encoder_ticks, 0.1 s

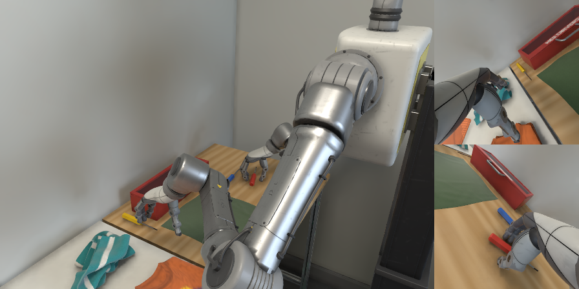R joints 5 50 -52 109 6 -40 45, 474 -259 817, 2 1 -100, 92 39 2, 42, tips 14 21 134, 24 80 136, 7 80 135, -11 80 131. L joints 2 52 -37 128 10 -70 57, 481 303 942, 0 0 -100, -100 -1 0, 104, tips 9 10 133, 25 -112 135, 7 -113 135, -11 -113 131. Torso joints 891. Base. Camera -85 913 1570, 49 -77 -42, -84 -54 1
2105,2622,1453,3291,2122,1591,2563,42,14,21,134,24,80,136,7,80,135,-11,80,131,2069,2638,1628,3506,2160,1254,2696,104,9,10,133,25,-112,135,7,-113,135,-11,-113,131,891,0,0,2048

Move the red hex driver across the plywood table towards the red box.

2102,2619,1454,3287,2119,1596,2563,33,15,27,134,24,75,136,7,76,135,-11,76,131,2070,2638,1628,3506,2161,1253,2696,104,9,10,133,25,-112,135,7,-113,135,-11,-113,131,891,0,0,2048
